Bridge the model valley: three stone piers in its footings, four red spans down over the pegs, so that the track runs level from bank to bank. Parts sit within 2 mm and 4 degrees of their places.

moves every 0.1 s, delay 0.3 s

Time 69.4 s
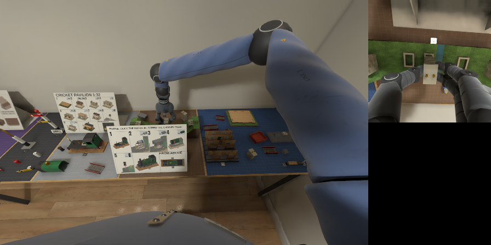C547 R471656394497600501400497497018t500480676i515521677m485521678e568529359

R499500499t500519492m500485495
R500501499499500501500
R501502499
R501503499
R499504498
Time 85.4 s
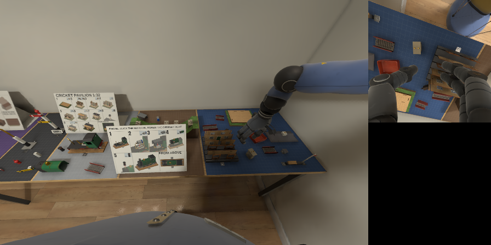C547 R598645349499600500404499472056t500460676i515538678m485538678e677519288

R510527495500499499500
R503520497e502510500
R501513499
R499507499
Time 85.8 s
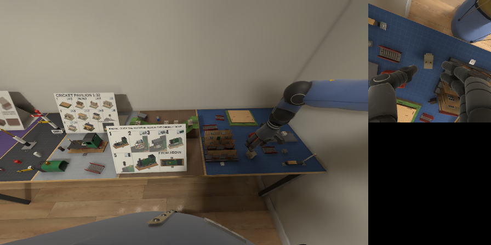C547 R607658344500600500405500470056t500460676i515538678m485538678e682527282

hold
hold
hold
R499499499500499500500
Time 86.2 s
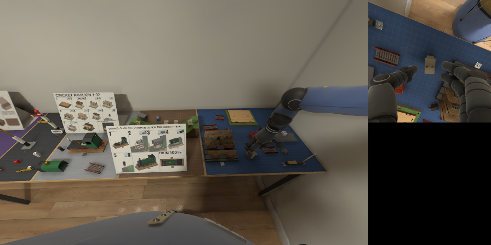C547 R608662344500600500405500470056t500460676i515538678m485538678e682528283

Rt500504500i500496500m500495500
R499503500500500500500t500505500i500495500e503509498
R498507501500501500500m500495500e504516499
R498514501e504522500
R499518500t500509498i500493499m500492498
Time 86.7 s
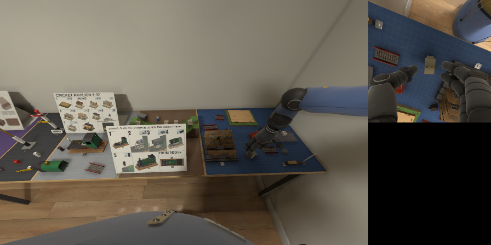C547 R608662344500600500405500469052t500462676i515537678m485536678e682529283

R499520499t500503500i500498500m500497500
R499517500t500507499i500494499m500494499
R499512499t500502501i500496501m500498501
R499507499t500507499i500494499m500494499
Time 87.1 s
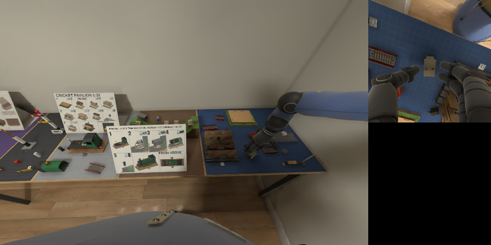C547 R608669345500600499405500470039t500469676i515531678m485530677e683537285

R499503499t500501501i500499501m500499501
Rt500505499i500496499m500495499
Rt500498501i500501501m500502501
Rt500502500i500497500m500497500
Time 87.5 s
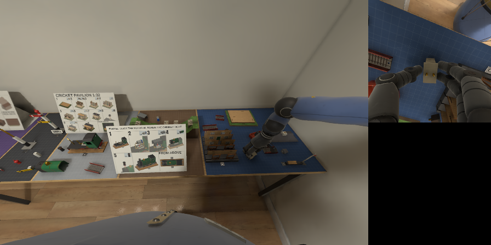C547 R608675345500600499405500470029t500474676i515526677m485525678e682539285

Rt500503501i500496501m500496501
Ri500495500m500495500
Rt500504501i500495500m500495500
Rt500503499i500497499m500496499
Rt500512495i500491497m500490497
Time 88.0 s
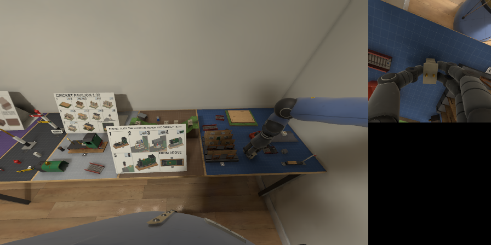C547 R608675345500600500405500470024t500476676i515523678m485522678e683539285

R499498499t500520491i500485494m500484494
R499494499t500518492m500485494
R498489499t500518493i500485495m500484494
R498483499
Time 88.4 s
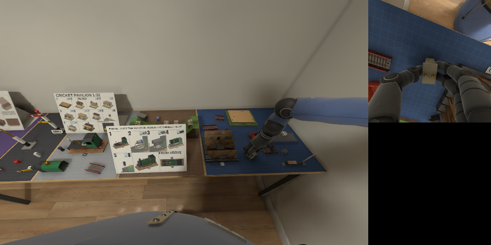C547 R608675345500600500405500470019t500479676i515521678m485520678e683539285

R499479500t500518493i500485495
R499482500
R499488499
R499493499
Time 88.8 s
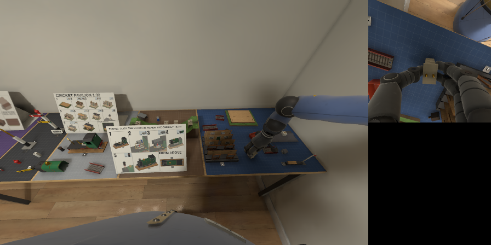C547 R608670344500600500405500470018t500479676i515520678m485520678e683537283

hold
hold
hold
R498493499e501496497
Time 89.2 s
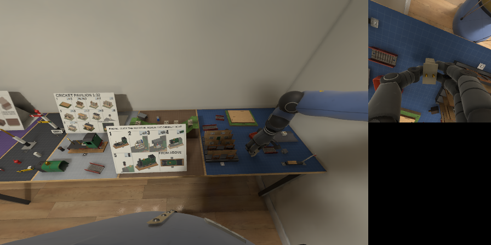C547 R608666345500600500405500470018t500479676i515520678m485520678e683535283

R498485500500501500500e501492496
R495473501e501487495
R491464502500501500500e499483497
R482457505500501500500e493478505
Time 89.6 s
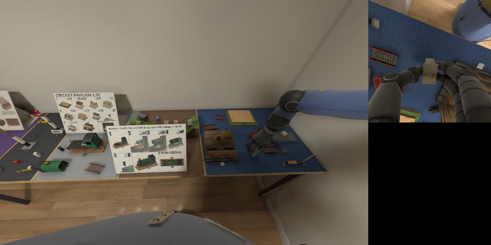C547 R608663345500600500405500470018t500479676i515520678m485520678e683533282

R473453510500502500500
R465455513
R459460516499502500500
R455466517499502500500e470468534
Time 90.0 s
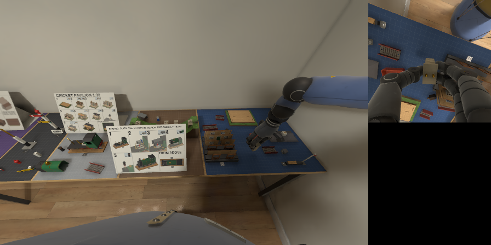C547 R601647347500600501404500472018t500479676i515520678m485520678e680524285

R452470518500502500500e464460535
R450474519500502500500e463468535
R448479519500502501500e465482535
R448483519500502501500e465489535
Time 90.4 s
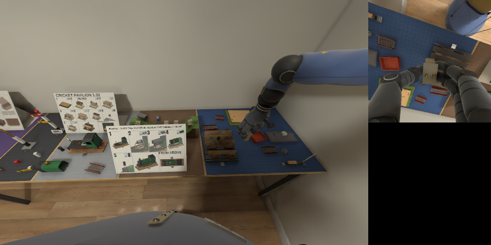C547 R583632354500600500403500475018t500479676i515520678m485520678e668510298

R447486520500502501500e463490535
R446490520500502501500
R445492519500502501500
R444495518500502500500e459499534
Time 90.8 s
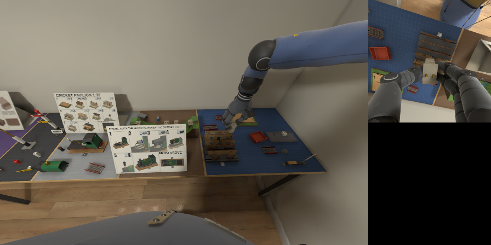C547 R562625363500600500402500478018t500479676i515520678m485520678e651502314

R444497518501502500500e456500533
R444499517501503501500e457502530
R444500517e457504528
R444501516500502501500e455505527
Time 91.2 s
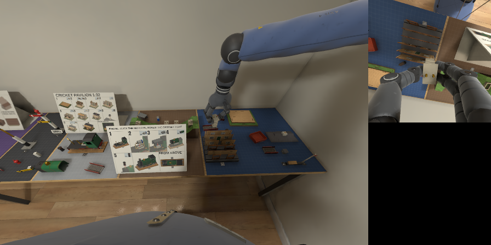C547 R539623371500600500402500481018t500479676i515520678m485520678e632501329

R444502515500503500500e454507526
R444503514501503500500e453508524
R443503513501502501500e453508521
R443505512501502501500e453509519
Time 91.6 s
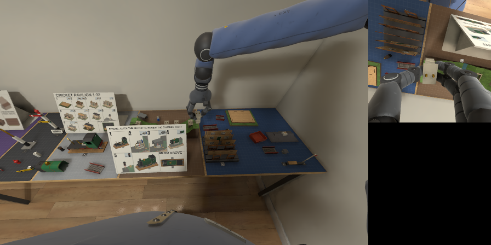C547 R516624379499600499401499485018t500479676i515520678m485520678e611502341

R444506511501502501500e451511518
R444507511501502500500e451512516
R444508511501502500500e450513514
R443511510501502501500e449515512
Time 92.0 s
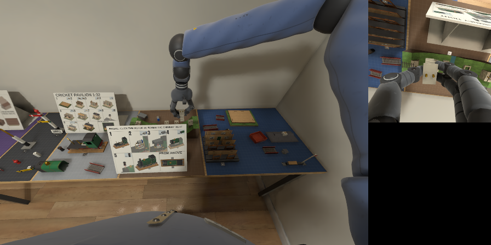C547 R493627384499600499401499488018t500479676i515520678m485520678e590505350

R444512509501502501500
R445514509501502501500
R446517509501502500500
R450524508501502500500e450523505
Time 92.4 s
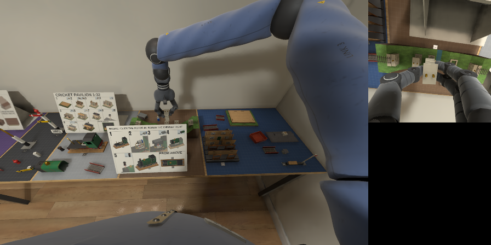C547 R470631389499600499400499491018t500479676i515520678m485520678e568510355

R456529507e456523503
R467531504501501501500
R479531503
R490529502502501501500t500517493i500486495m500485494e491531505
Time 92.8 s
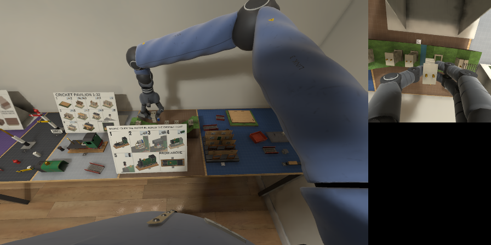C547 R449641393499600499400499494018t500479676i515520678m485520678e546519357

R497525501
R500517499
R500509498
R500504498
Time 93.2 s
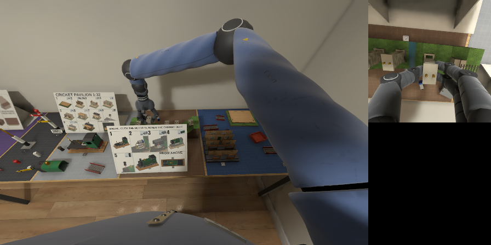C547 R443654394498600500400498495018t500479676i515520678m485520678e540530358

R500502499
hold
hold
hold
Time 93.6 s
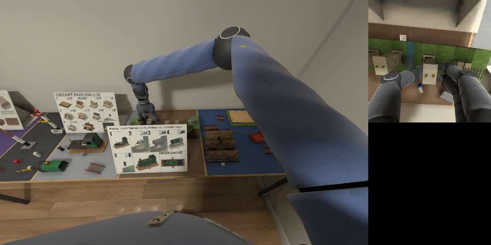C547 R442657394498600501400498495018t500479676i515520678m485520678e540533359

hold
hold
R501498499
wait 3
R501499498500501500500
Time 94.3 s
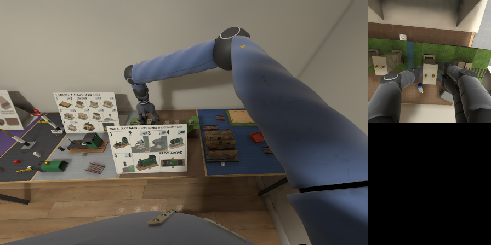C547 R443657394498600501400498495018t500479676i515520678m485520678e540533359

R502501497499501501500
R503502498
R502503499
R501504499
R500505498
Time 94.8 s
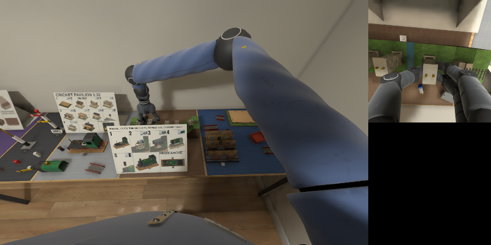C547 R443658394497600500400497496018t500479676i515520678m485520678e541534359

R500504499
R499504499
R500505499t500518493i500485495
R500507499
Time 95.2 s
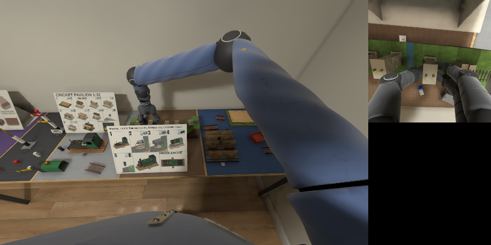C547 R444660394497600500400497496018t500479676i515520678m485520678e541535359

R500499499t500518493i500484494m500483494
hold
hold
R500499499
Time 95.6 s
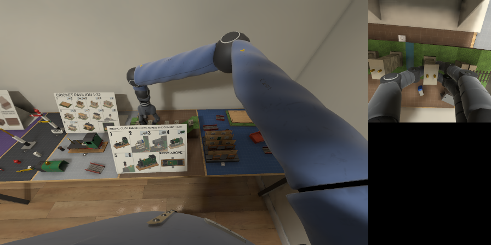C547 R443660394497600500400497496018t500480675i515521678m485520678e541535360

hold
R500499499
R500495499
R500492499
R500493499501500501500
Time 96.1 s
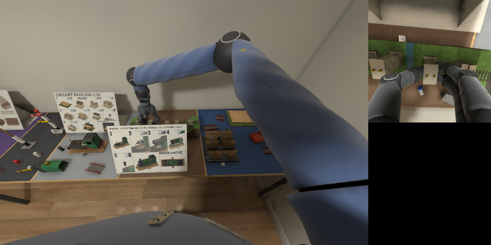C547 R443660394497600500400497496018t500480675i515521678m485520678e541535359

R500496499501500502500
R500498500500500502500
R500498500500500502500
hold
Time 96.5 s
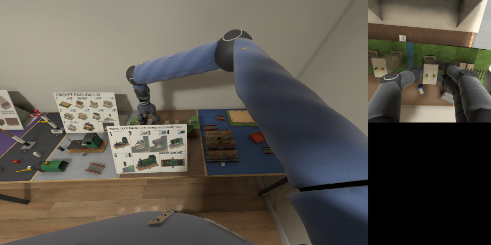C547 R443658394496600501400496496018t500480675i515521678m485520678e543534359

hold
hold
hold
R500500499
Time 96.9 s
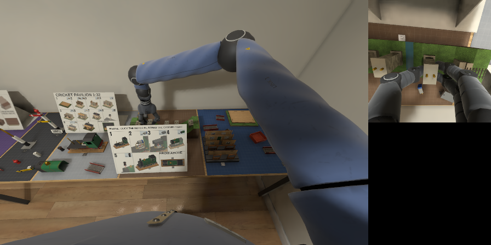C547 R443658394494600501400494496018t500480675i515521678m485520678e544535360

R500501499
R500502498500500501500
R499503498
R500503499
R500503499
R500503499
